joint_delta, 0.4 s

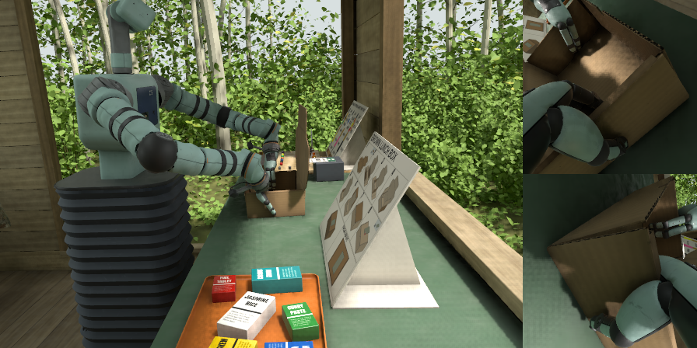R joints 50 53 -67 98 84 -40 -43, 483 -131 17, 44 -2 -90, -7 100 -5, 3, tips 12 25 103, 17 40 103, 4 40 104. L joints 52 46 -58 91 103 -69 -19, 463 120 34, -1 10 -99, -13 99 10, 21, tips 13 -30 103, 17 -63 105, 3 -65 104. Torso joints 310. Base. Camera 555 -1359 434, -8 97 -24, 100 7 -6

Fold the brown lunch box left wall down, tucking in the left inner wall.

R496494497495482502508497t504532483i499480488m501489493 L503497499498501499502479t505465479i500522493m500510498 B500500500
